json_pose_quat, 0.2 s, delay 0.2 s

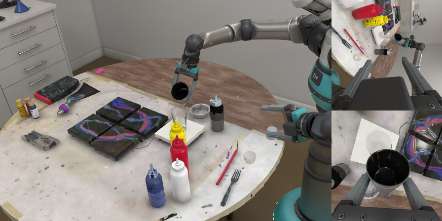R 520 -255 915, 31 3 -95, 82 -51 25, 64. L 301 191 1054, 43 -80 -41, 19 -36 91, 72. Camera 597 1051 1702, 0 -84 -55, -99 8 -11
{"right": {"position": [0.520, -0.255, 0.915], "rotation": [0.064, 0.856, 0.492, 0.144], "gripper": 0.064}, "left": {"position": [0.301, 0.191, 1.054], "rotation": [0.527, 0.814, 0.204, 0.132], "gripper": 0.072}}

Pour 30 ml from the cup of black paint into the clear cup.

{"right": {"position": [0.520, -0.254, 0.912], "rotation": [0.108, 0.853, 0.501, 0.098], "gripper": 0.059}}
